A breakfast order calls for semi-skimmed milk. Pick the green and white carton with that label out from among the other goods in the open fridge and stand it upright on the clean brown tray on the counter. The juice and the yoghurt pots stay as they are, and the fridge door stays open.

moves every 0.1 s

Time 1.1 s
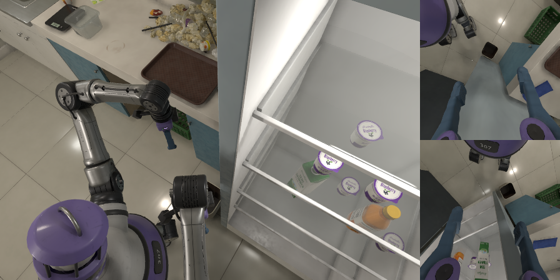C563 R486684285500600500480500598100e485665213 L457694355500600500480500598100e384661376

hold
R502500499500499499500
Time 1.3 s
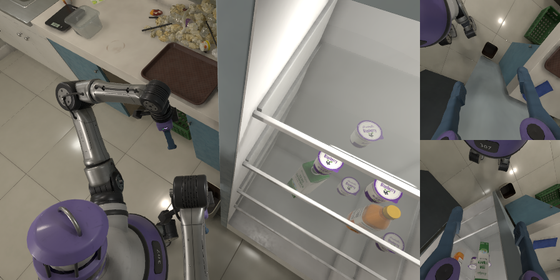C563 R486684285500600500480500598100e485665213 L457694355500600500480500598100e384661376

R504499497501499497500e499496492
R510500493503497494500e499492483
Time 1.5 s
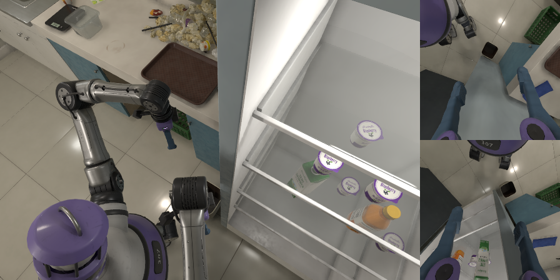C563 R487684284503600501478499598100e484664212 L457694355500600500480500598100e384661376

R517501489505495491500e500490474
R526503487506494489500e500491469
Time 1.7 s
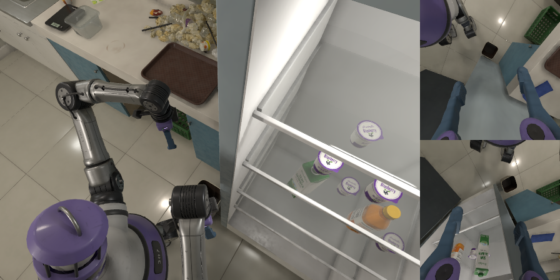C563 R492684281510599506474497597100e485662206 L457693355500600500480500598100e384661376

R534506487507493486500e504497467
R540511489507493485500e509506468
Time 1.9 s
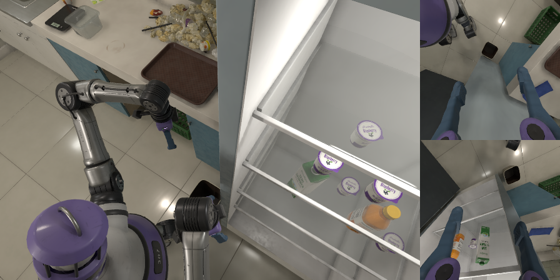C563 R500686279521597513468494595100e486661199 L457694355500600500480500598100e383662376

R544515492508493485500
R547518496508493485500
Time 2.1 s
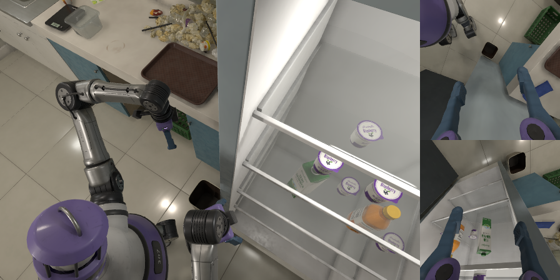C563 R510690278530593521462492592100e489664193 L457694355500600500480500598100e383662376

R548519498507493484500
R549520501507493484500e515524480
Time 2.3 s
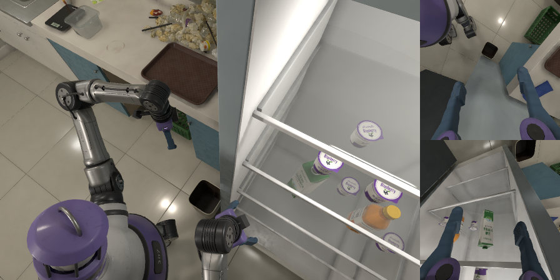C563 R521694278540588528456492590100e492668188 L457693355500600500480500598100e383662376

R548521504508494484500e515526483
R547521506508494484500
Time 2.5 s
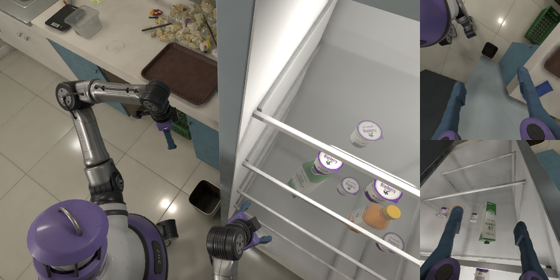C563 R529698280546582533453491588100e496674184 L457693355500600500480500598100e383662376

R544521508508493484500
R541521511509493484500
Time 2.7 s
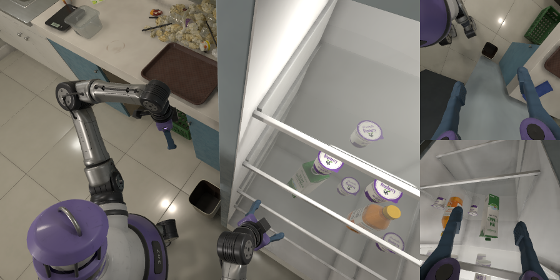C563 R541704282555572543446492583100e498679182 L457693355500600500480500598100e384662376

R539520514509494485500
R536519517508494485500
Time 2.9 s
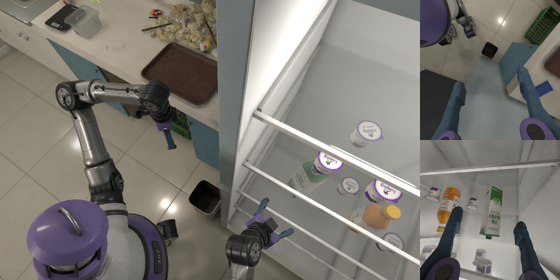C563 R549708286560563550441492580100e501685181 L457693355500600500480500598100e383662376

R533517518509494484500
R528515520509494484500
